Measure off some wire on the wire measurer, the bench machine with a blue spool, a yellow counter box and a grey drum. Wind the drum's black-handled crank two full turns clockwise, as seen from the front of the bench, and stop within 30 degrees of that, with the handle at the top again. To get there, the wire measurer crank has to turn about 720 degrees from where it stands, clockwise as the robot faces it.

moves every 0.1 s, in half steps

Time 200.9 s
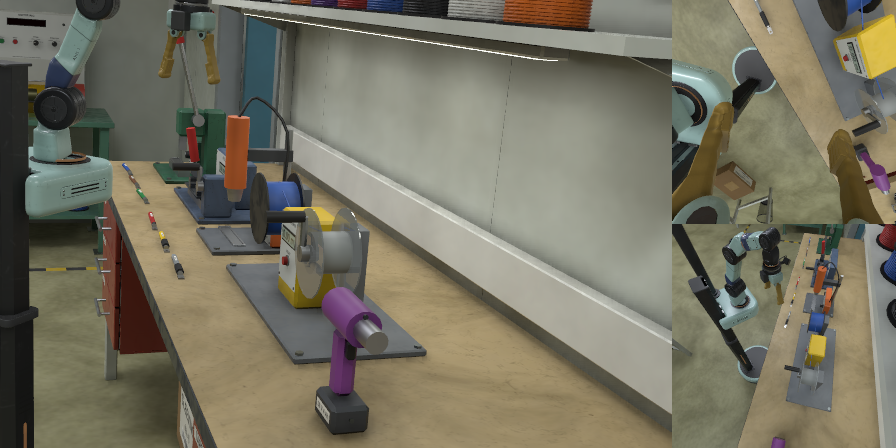C514 R429546681500600500591500458100e384512680

R500500500500500500460
R505500497499502494500
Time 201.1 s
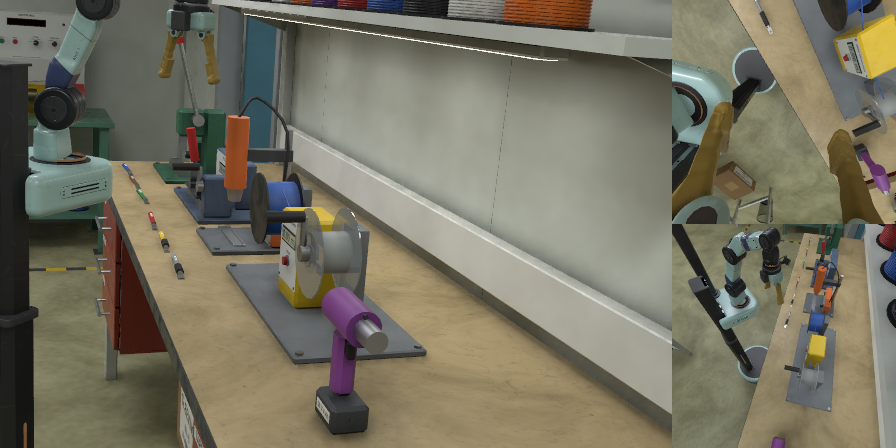C514 R429546681500600500591500458100e384512680

R513502491495504487500
R521506481491508475500
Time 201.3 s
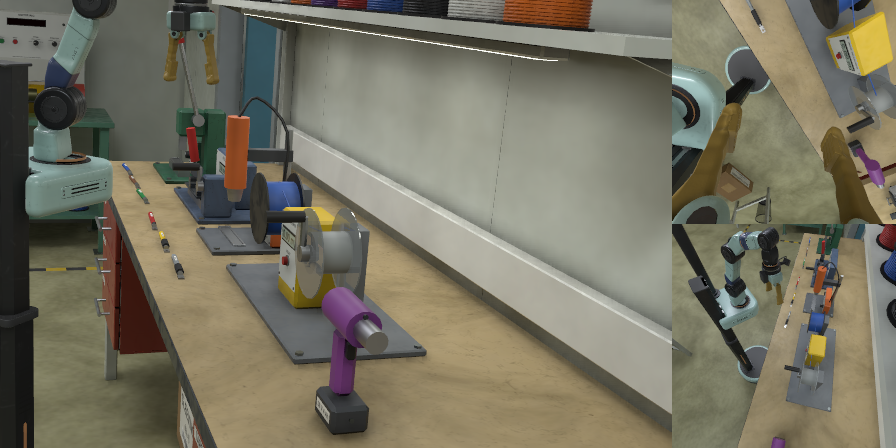C514 R431547679506600498590493456073e382511680

R529508474487510464500
R536508464483512457500
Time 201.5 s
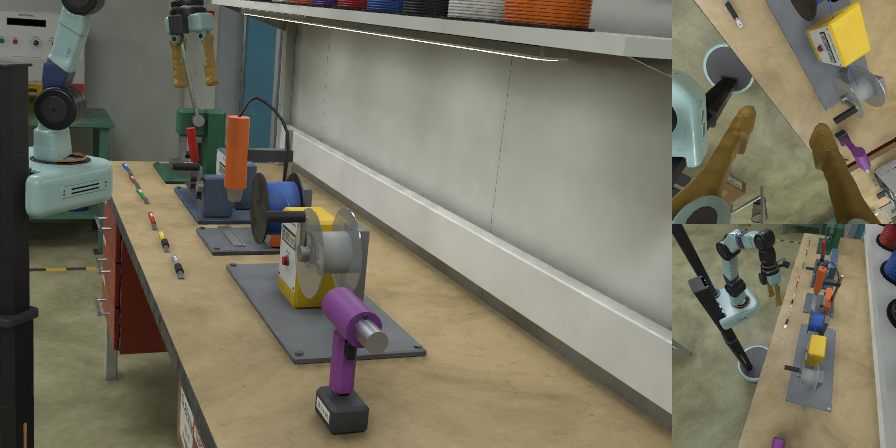C514 R434548676520598492586479454060e377510680

R540512455482514453500
R541516451484514450500
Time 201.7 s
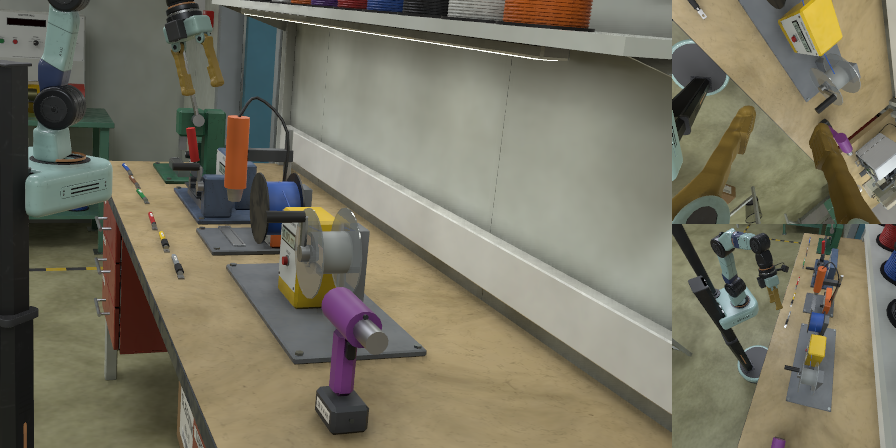C514 R438549671536592485578462451060e370509679

R541520451484514452500
R539526451487512456500
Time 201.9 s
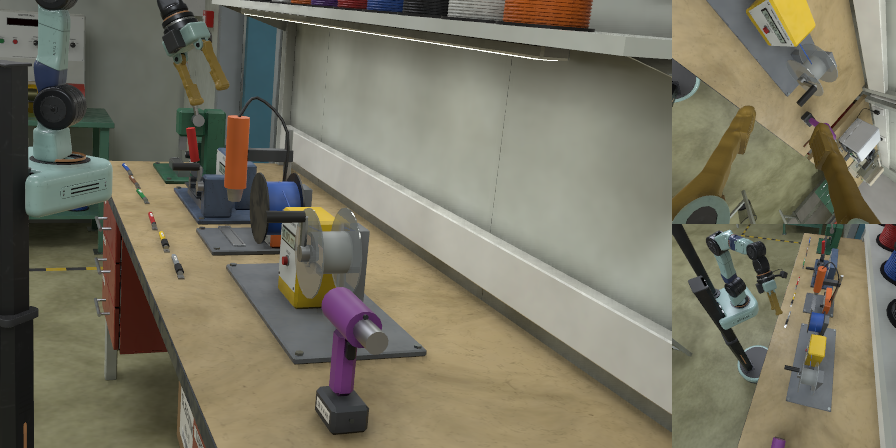C514 R442552666549584478568447450060e364509679

R537532454492510459500
R536542454496510462500
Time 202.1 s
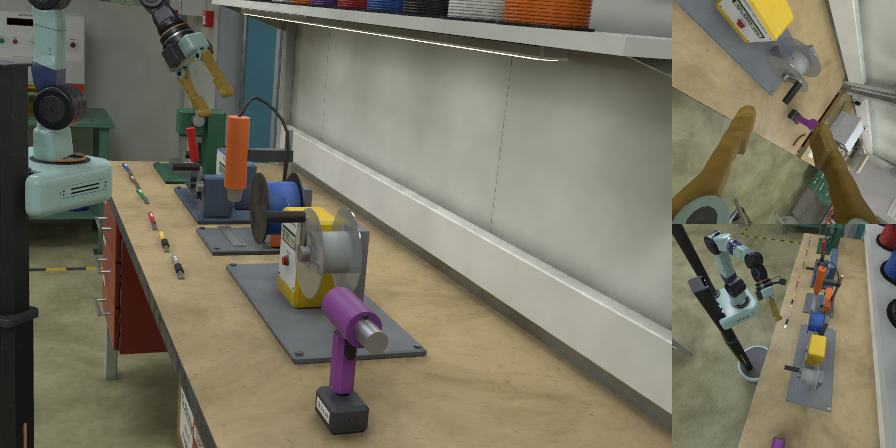C514 R446556661560576475558437449060e361509680

R534550454499510465500
R531560453507512472500
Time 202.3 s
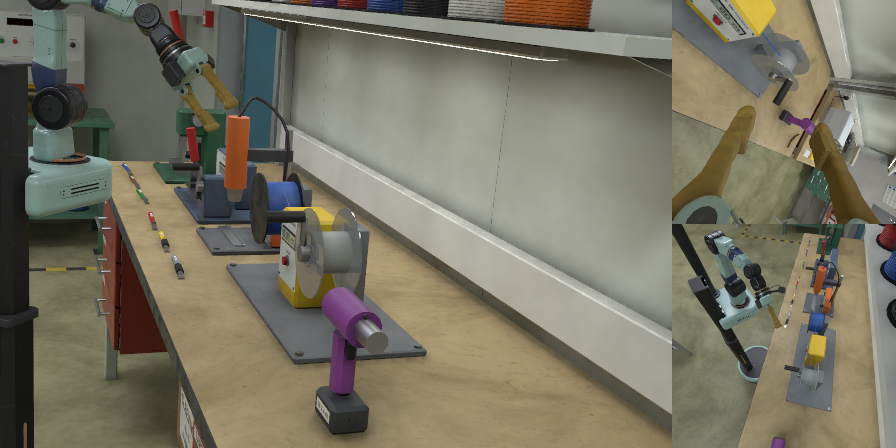C514 R450561657568569473549431446060e361509680

R532570448514512477500
R537578441520512480500
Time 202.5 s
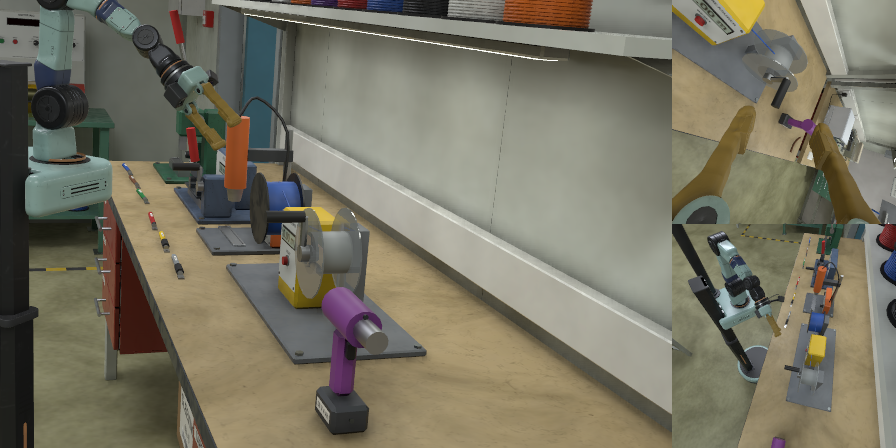C514 R454569651572565474541431440060e365509680

R539582439529512480500
R543578438533508481500
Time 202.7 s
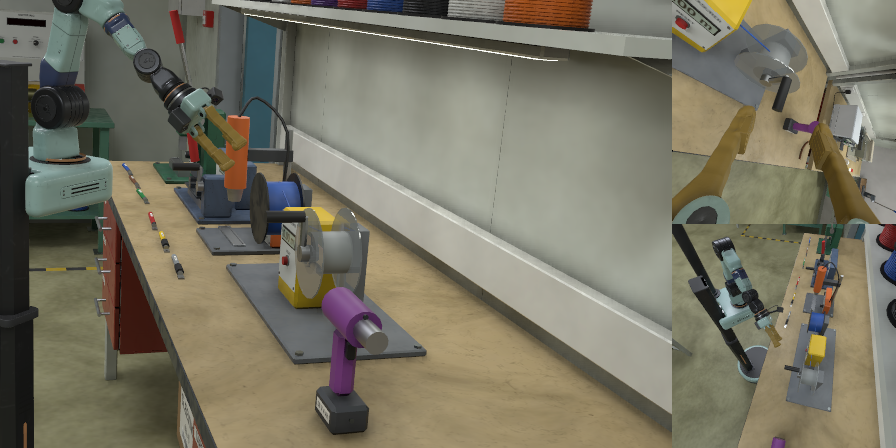C514 R457576647574563476535434434060e375509676

R544572444533500483500
R540556455527498484500
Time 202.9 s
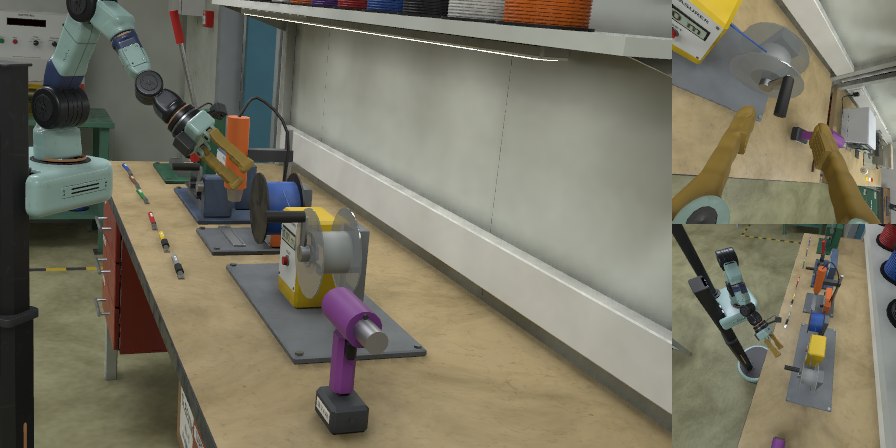C514 R463585640579560486531442424060e384513669

R530538469522496485500
R519522482514496489500
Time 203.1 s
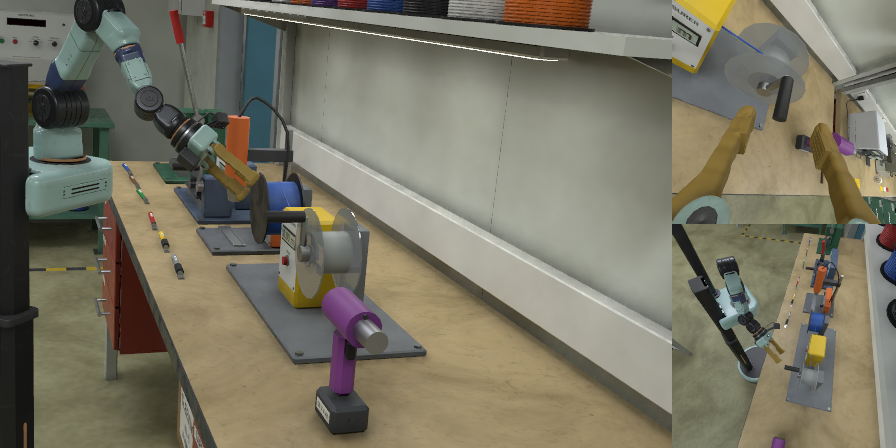C514 R466589637582557492530446421060e389516663

R509510492
hold
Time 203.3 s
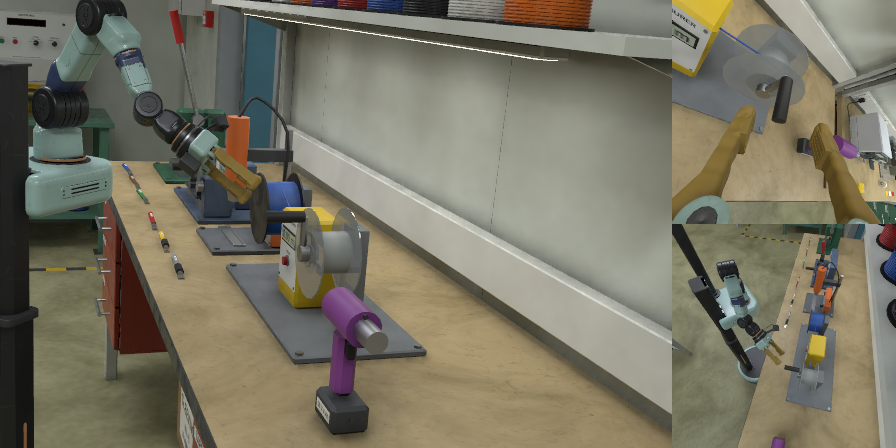C514 R467589637583556493529447420060e391518661

hold
hold
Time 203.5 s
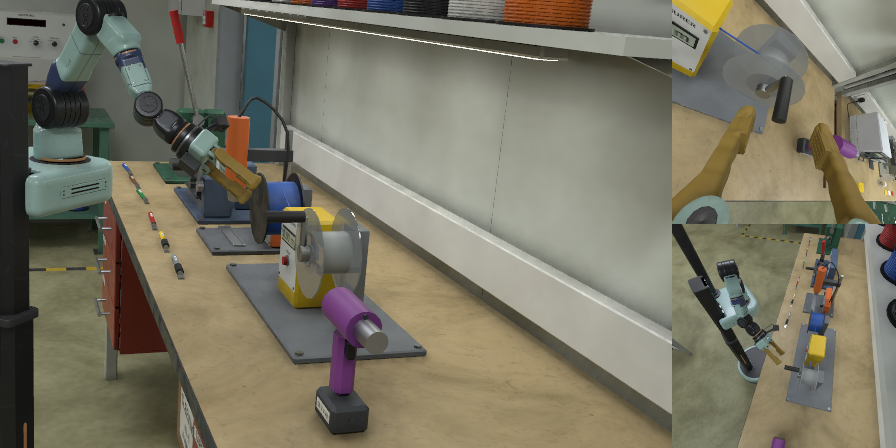C514 R467589637583556493529447420060e391518661

R522514500500498500490
R543528499500498500485
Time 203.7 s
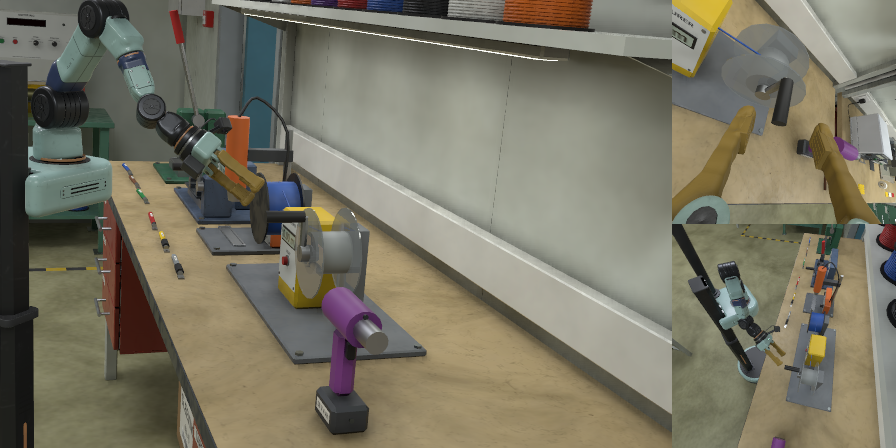C514 R468590637583556493529447421060e392519660

R559538498
R563542497500502500480
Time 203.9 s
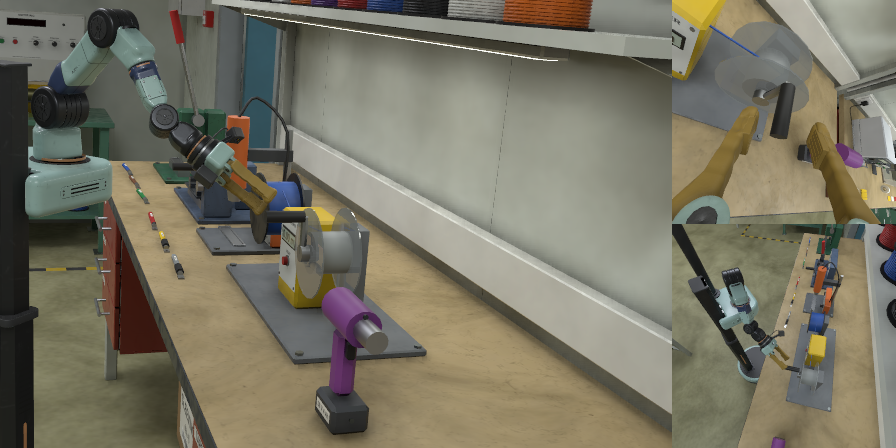C514 R476595637583556494530447421044e397523659

R556538497
R542528497500500500496
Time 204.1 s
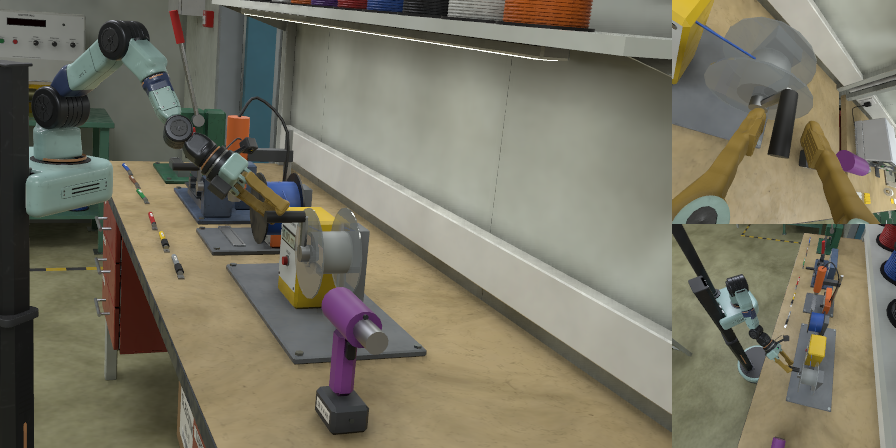C514 R482599636583556494530447420036e402528658

R528518496
R518512498
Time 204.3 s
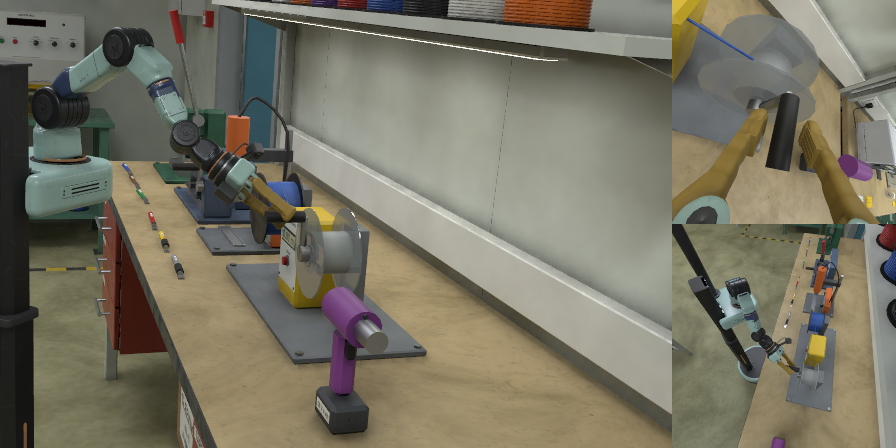C514 R484601636583556494530447421036e404531657

hold
hold
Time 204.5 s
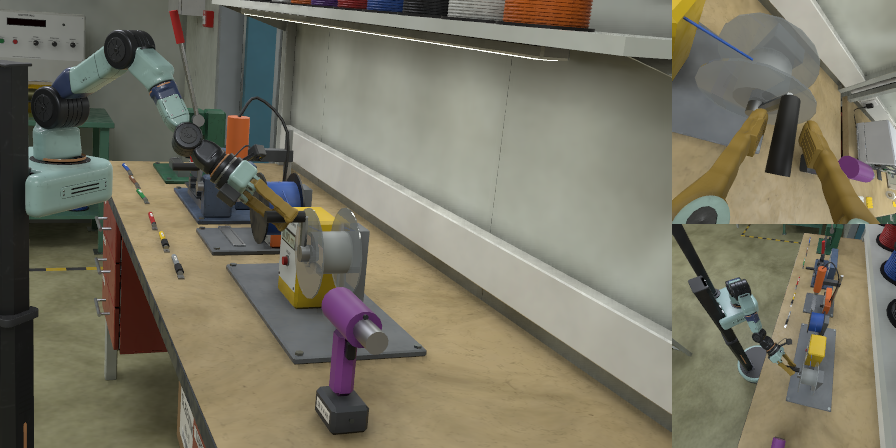C514 R485602636583556494530447420036e405532657

hold
R500500500498500500488
hold
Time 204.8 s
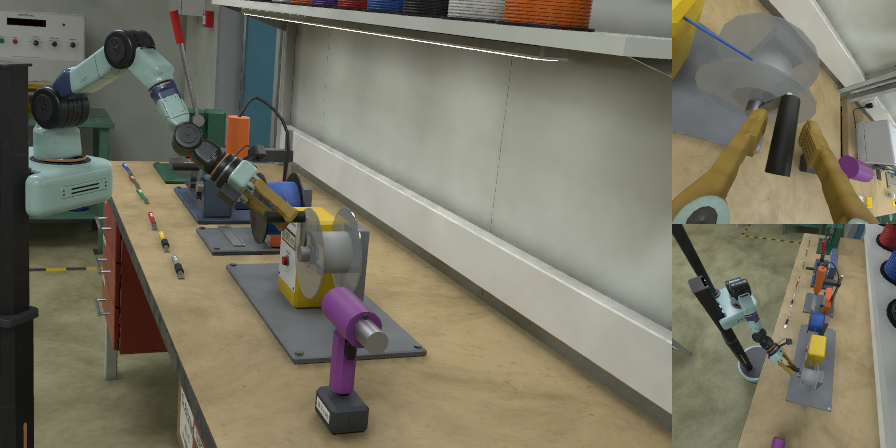C514 R485602636583556494530447421036e405532657

hold
hold
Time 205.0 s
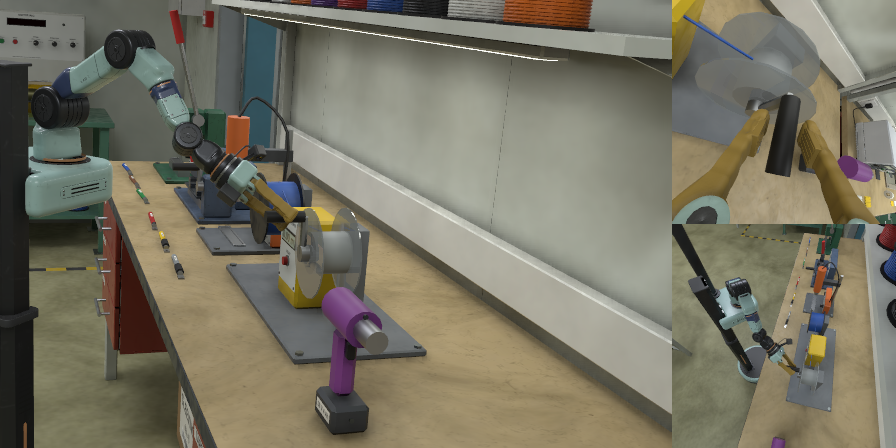C514 R485602636582556493530447421025e405532657

hold
hold
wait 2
